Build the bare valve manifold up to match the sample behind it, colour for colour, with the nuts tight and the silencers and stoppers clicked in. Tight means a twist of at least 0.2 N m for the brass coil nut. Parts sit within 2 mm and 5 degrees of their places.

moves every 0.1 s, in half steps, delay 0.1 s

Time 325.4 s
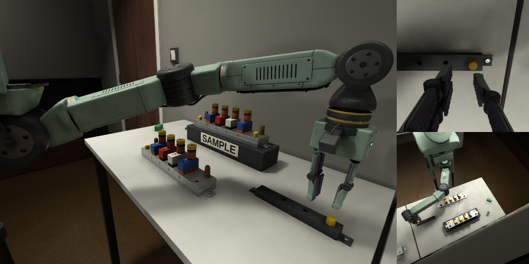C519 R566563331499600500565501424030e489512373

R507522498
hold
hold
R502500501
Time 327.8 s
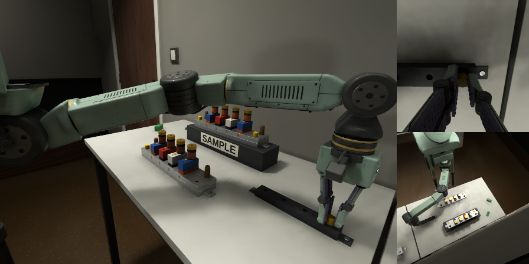C519 R568572330500600500565500424013e489516374

R494454501
R467440514
R436446533
R407454550
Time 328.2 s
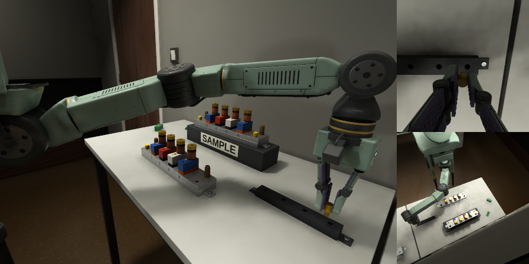C519 R562562333501600500565500424013e485510381

R385464560
R373476566
R371484565e418488609
R370492566e416508604
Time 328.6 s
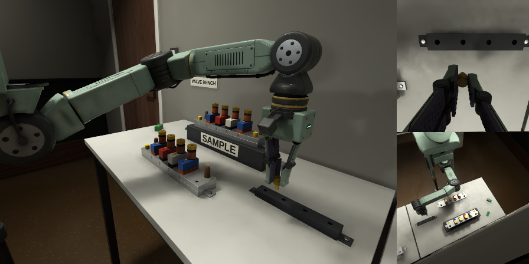C519 R536556346502600500564499424013e468503405

R370498566e410514597
R369504568e399508588
R378510563e397506573
R401520553
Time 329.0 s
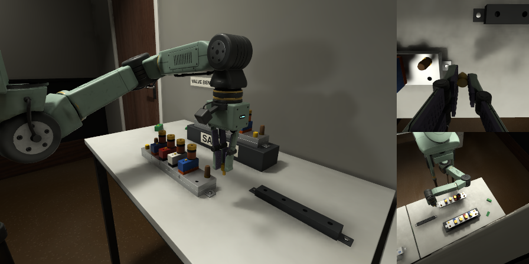C519 R510556359502600500564499424013e447505424

R426530540
R459534521
R485532508
R497524503
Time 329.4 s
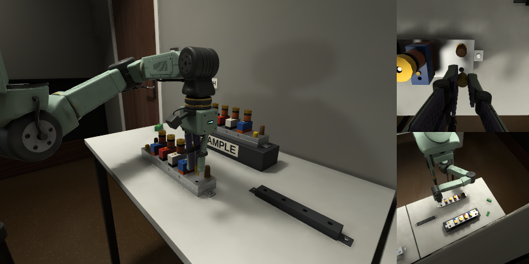C519 R499563364500600500565500424013e438508430

R499514502
hold
hold
hold
R500510500
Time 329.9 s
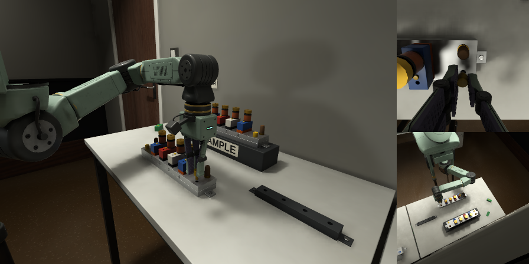C519 R499564364500600500565500424013e437509430

R501518498
R501514498
R500506500
hold
